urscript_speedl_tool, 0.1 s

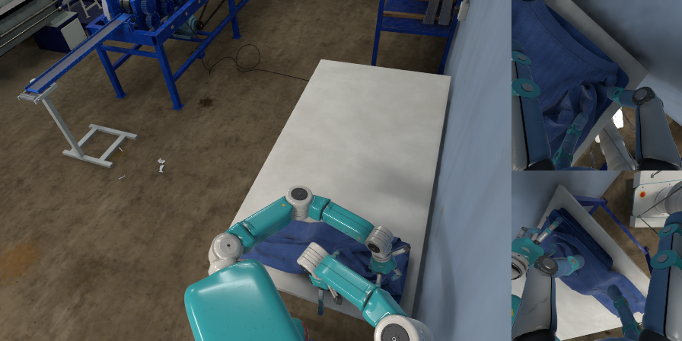R 107 1108 529, 24 96 15, -89 16 43, 45, tips 0 -29 123, 93 0 111, 0 29 123, -96 0 109. L 321 1287 632, 21 97 -9, 84 -23 -49, 37, tips 0 26 123, 95 0 109, 0 -25 123, -96 0 108. Base. Camera 1425, -8 74 67, 99 11 0

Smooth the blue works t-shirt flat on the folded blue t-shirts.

speedl(in_tool([0.000, 0.000, 0.000, 0.00, 0.00, 0.00]), a=5) # right
rq_move(164) # right
set_thumb([0.000, 0.000, 0.000]) # right
set_index([0.000, 0.000, 0.000]) # right
set_middle([0.000, 0.000, 0.000]) # right
set_ring([0.000, 0.000, 0.000]) # right
speedl(in_tool([-0.002, -0.008, 0.026, 0.03, -0.02, 0.20]), a=5) # left
rq_move(179) # left
set_thumb([0.000, 0.000, 0.000]) # left
set_index([0.000, 0.000, 0.000]) # left
set_middle([0.000, 0.000, 0.000]) # left
set_ring([0.000, 0.000, 0.000]) # left
set_base([0.000, 0.000, 0.00])
